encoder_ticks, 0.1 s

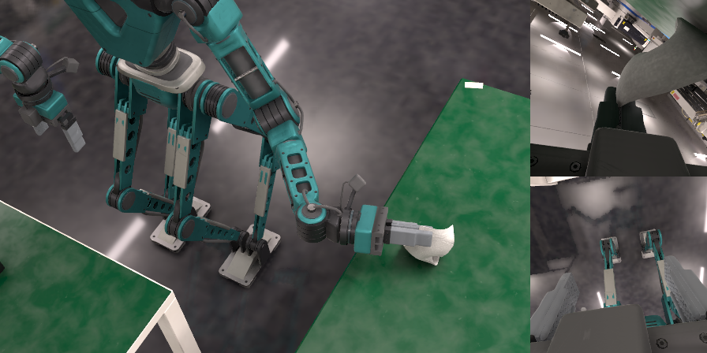R joints 94 11 -92 106 -87 87 -85, 346 28 906, 0 0 -100, 0 -100 0, 94. L joints -2 26 43 79 -66 -66 -71, 198 777 849, -32 95 -1, -86 -30 -42, 6. Torso joints 140. Camera 889 1021 1980, -47 -40 -79, -52 85 -12
3115,2177,997,3259,1059,3043,1081,94,2026,2349,2533,2944,1293,1299,1238,6,140

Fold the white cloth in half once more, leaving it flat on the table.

3115,2178,998,3259,1060,3043,1081,94,2015,2348,2542,2991,1280,1269,1200,0,140
